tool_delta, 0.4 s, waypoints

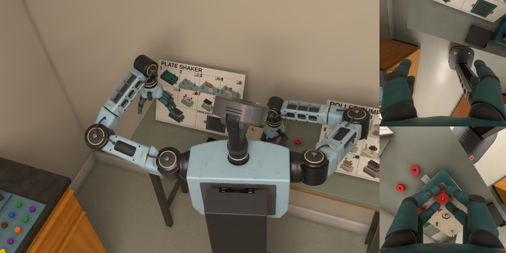R 166 1534 1220, 0 100 0, -89 0 -45, 10, tips 19 -13 131, 19 13 131, -19 13 131, -19 -13 131. L -293 1293 1254, 0 100 0, 99 0 -12, 112, tips 19 66 131, 19 -66 131, -19 -66 131, -19 66 131. Base. Camera 1638, -9 75 66, 99 12 0

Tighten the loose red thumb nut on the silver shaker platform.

R500500500500501378501t500500500i500501500m500500500r500500500 L500500500 B500500500
